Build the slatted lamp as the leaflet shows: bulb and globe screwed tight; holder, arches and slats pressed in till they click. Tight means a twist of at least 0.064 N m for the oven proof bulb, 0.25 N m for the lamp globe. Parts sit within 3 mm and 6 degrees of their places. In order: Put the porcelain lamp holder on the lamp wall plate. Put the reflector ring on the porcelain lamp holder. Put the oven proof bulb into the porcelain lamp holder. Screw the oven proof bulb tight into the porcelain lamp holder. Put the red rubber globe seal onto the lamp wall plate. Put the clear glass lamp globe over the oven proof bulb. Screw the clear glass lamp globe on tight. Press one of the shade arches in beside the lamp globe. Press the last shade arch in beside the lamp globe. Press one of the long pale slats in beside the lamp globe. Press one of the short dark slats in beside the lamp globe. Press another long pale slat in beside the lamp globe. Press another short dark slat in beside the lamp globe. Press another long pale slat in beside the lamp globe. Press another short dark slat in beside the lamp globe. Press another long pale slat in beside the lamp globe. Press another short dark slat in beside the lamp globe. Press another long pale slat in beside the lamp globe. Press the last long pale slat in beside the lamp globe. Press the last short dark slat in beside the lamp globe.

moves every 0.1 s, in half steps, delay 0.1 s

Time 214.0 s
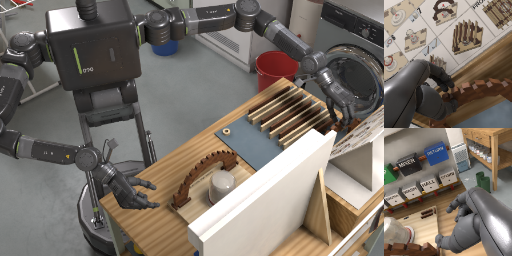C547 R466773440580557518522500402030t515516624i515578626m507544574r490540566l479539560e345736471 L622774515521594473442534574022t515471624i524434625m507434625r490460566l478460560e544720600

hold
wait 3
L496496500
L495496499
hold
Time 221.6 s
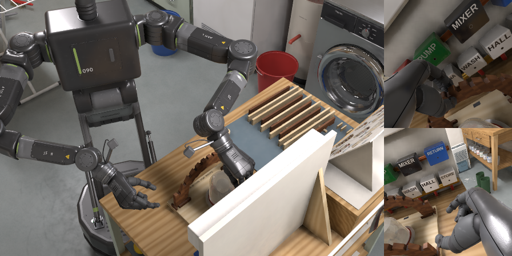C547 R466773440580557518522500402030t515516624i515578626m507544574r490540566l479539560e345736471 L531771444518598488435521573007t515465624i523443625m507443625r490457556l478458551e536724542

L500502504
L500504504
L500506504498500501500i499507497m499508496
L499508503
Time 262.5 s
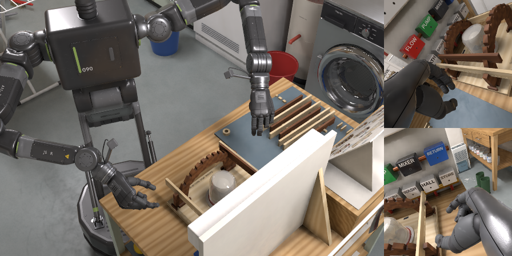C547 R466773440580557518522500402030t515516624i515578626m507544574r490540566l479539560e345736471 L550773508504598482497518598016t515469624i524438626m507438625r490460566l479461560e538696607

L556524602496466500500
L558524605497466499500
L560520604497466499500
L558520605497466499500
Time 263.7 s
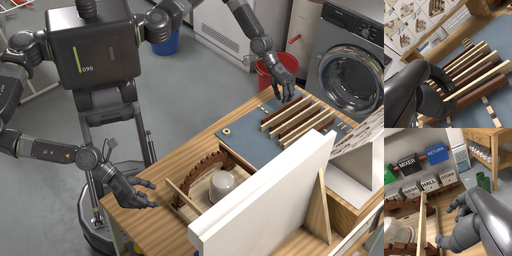C547 R466773440580557518522500402030t515516624i515578626m507544574r490540566l479539560e345736471 L581792563515597479441526576016t515469624i524438626m507438625r490460566l479461560e519705640

L500514500
hold
hold
hold
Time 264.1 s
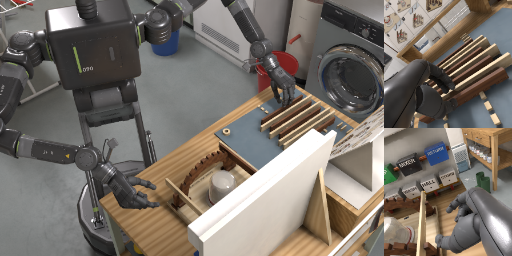C547 R466773440580557518522500402030t515516624i515578626m507544574r490540566l479539560e345736471 L582795563515597479440526576016t515469624i524438626m507438625r490460566l479461560e520708640

hold
L501498497
L500498496
L500498496
hold
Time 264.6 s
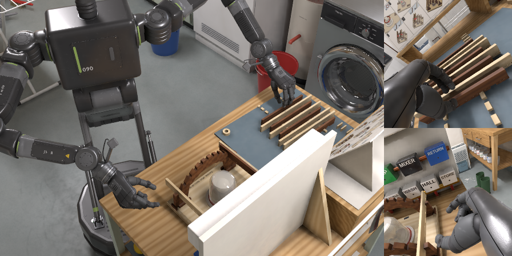C547 R466773440580557518522500402030t515516624i515578626m507544574r490540566l479539560e345736471 L582795563515597480440526576016t515469624i524438626m507438625r490460566l479461560e520708639

hold
hold
L499508498500498500500t500498500i500502500
L501518497t501493498i499504499m500503499r500500499l500500498
L499524498t500498500i500502500m500501500r499500500l500500499
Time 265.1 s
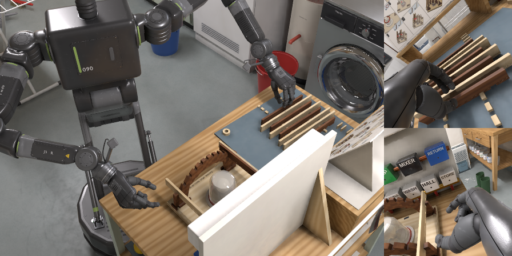C547 R466773440580557518522500402030t515516624i515578626m507544574r490540566l479539560e345736471 L582796563515597479440526576016t515468624i524438626m507438625r490460566l479461560e521708639

L499520498t501493498i500504499m500504499r500500498l500500498
L497518502t500501500i501500500m499500500r500500501l500500501
L495514503t500503501i500498500m500499501r500500501
L495510503t499505502
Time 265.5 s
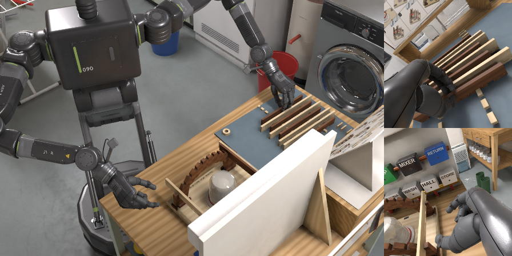C547 R466773440580557518522500402030t515516624i515578626m507544574r490540566l479539560e345736471 L582800563515597480440526576007t516463623i524442625m506441624r490460565l478461559e522711638

hold
Lt500501500
hold
Lt500499500
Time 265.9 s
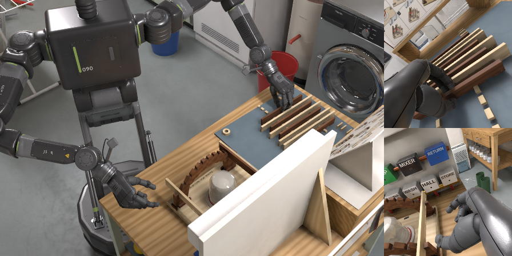C547 R466773440580557518522500402030t515516624i515578626m507544574r490540566l479539560e345736471 L582802564516597479440526576014t515468625i523439625m506440625r490460566l478461560e522713639

Lt500495500i500504500m500505500
hold
Lt500495500i500505500m499500500
Lt500495500i500499500m500499500
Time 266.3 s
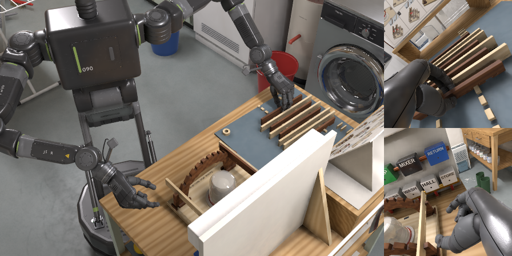C547 R466773440580557518522500402030t515516624i515578626m507544574r490540566l479539560e345736471 L582802563516597479440526576008t515464624i524442625m507442626r490460566l478461560e522713639

Lt500499500i500501500m500502500
Lt501493497i499505498m500506498r500500499l501500499
Lt501487495i498509497m499509496r500500497l501500497
Lt502483493i498510496m499510495
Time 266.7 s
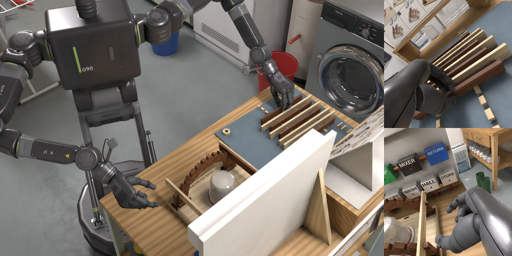C547 R466773440580557518522500402030t515516624i515578626m507544574r490540566l479539560e345736471 L582802563516597479440526576005t515462624i524442626m506442626r490460566l478461560e522713639

Lr500500497l501500497
Lr500500497l501499497
L499484498
L499458498r500500497l500500498
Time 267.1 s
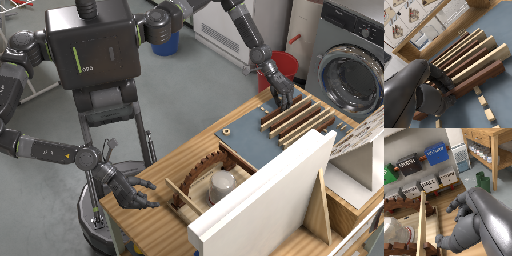C547 R466773440580557518522500402030t515516624i515578626m507544574r490540566l479539560e345736471 L582802563516597479440526576003t515461624i523443625m506443625r490460562l479461556e522713639

L491432485500504500500l500500498
L477420462502514499500r500499497l500500498
L464426433504524500500
L458444411504532500500r500499498l500499498e519470473
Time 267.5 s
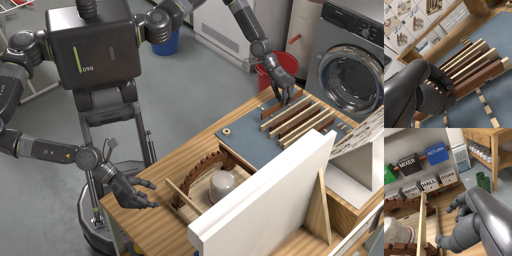C547 R466773440580557518522500402030t515516624i515578626m507544574r490540566l479539560e345736471 L581791561515597479443526578003t515461624i523443625m506443625r490460559l479460553e521704638

L456458398504536500500
L454462392503538501500
L453458393504538500500r500499499l500499499
L450454393504538500500
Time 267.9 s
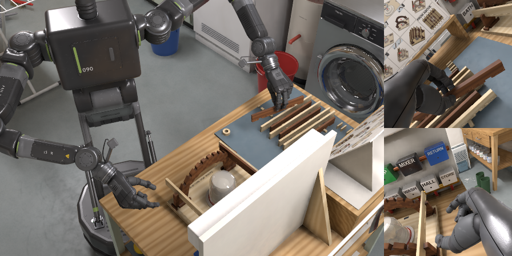C547 R466773440580557518522500402030t515516624i515578626m507544574r490540566l479539560e345736471 L572782542511597480462523590003t515461624i523443625m506443625r490459557l478459551e526700631

L449452395504538500500
L450454397503536501500t501484494r499498499
L453456398503536501500
L453458398503538498500
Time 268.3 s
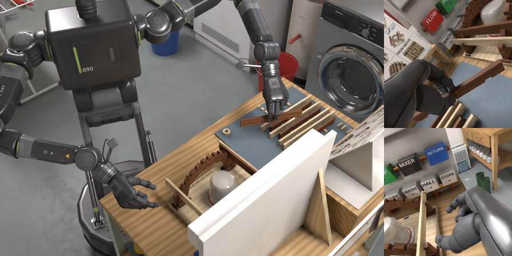C547 R466773440580557518522500402030t515516624i515578626m507544574r490540566l479539560e345736471 L563773522505598481486520597003t515461624i523443625m506443625r490458556l478459551e533702622

L452460396503538498500
L447464396504538500500
L441466398503538501500
L437466402503538501500
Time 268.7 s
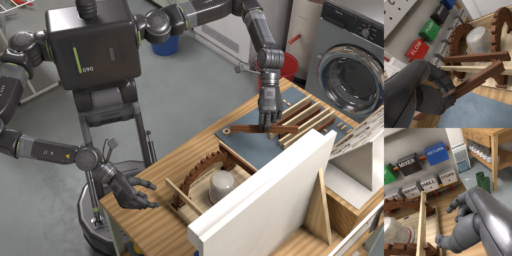C547 R466773440580557518522500402030t515516624i515578626m507544574r490540566l479539560e345736471 L553766502501599483511517598003t515461624i523443625m506443625r490457556l478458550e541712608

L433470407503536498500
L431476411503536498500
L423484413504538500500
L415490413504538500500
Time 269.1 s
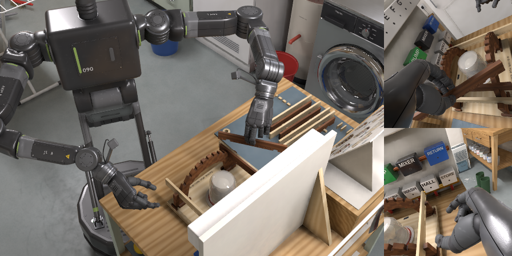C547 R466773440580557518522500402030t515516624i515578626m507544574r490540566l479539560e345736471 L541761483497599486536514592003t515461624i523443625m506443625r490457556l478458550e546723588

L411494413503536498500
L411494413503536498500
L414494414504536500500e469512374
L415494413503536501500
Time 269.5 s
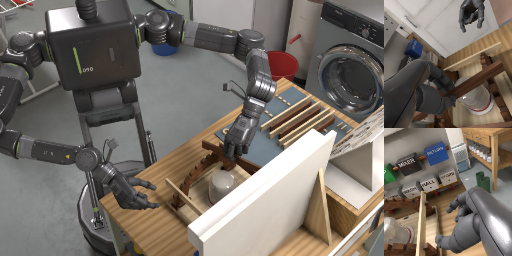C547 R466773440580557518522500402030t515516624i515578626m507544574r490540566l479539560e345736471 L524760465495599490558511581003t515461624i523443625m506443625r490457556l478458550e544731564

L415498416502528499500
L412506422502518499500
L424526438500510500500
L448556459
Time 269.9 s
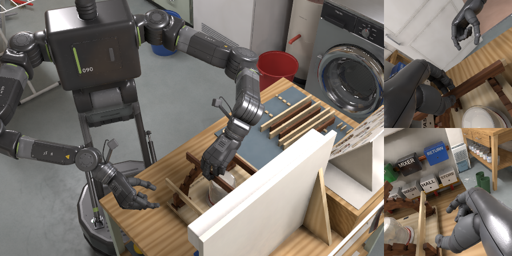C547 R466773440580557518522500402030t515516624i515578626m507544574r490540566l479539560e345736471 L508760449493600494573509568003t515461624i523443625m506443625r490457556l478458550e535732541

L474568480
L490556494
L498532501
L498518504
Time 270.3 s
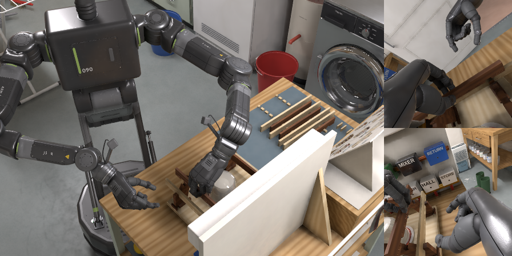C547 R466773440580557518522500402030t515516624i515578626m507544574r490540566l479539560e345736471 L501772443492600494574510566003t515461624i523443625m506443625r490457556l478458550e531737536

L497508502
L497502502
hold
hold
